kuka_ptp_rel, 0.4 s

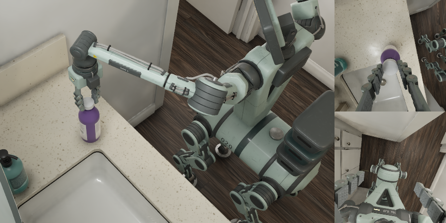R joints 136 11 -82 73 -48 115 -104, 406 27 1160, 0 0 -100, 0 -100 0, 116. L joints 19 134 -26 81 131 -95 150, 320 628 1024, 1 0 -100, -8 -100 -1, 36. Torso joints 237. Camera -318 1062 2100, 35 -45 -82, -69 -71 10

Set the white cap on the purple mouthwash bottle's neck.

R: PTP_REL {A1 0.00, A2 -0.03, A3 -0.01, A4 -0.09, A5 -0.01, A6 0.04, A7 -0.05}
L: PTP_REL {A1 1.67, A2 -2.70, A3 2.12, A4 0.08, A5 -3.30, A6 -2.35, A7 -14.45}
L: GRIP(0.3)
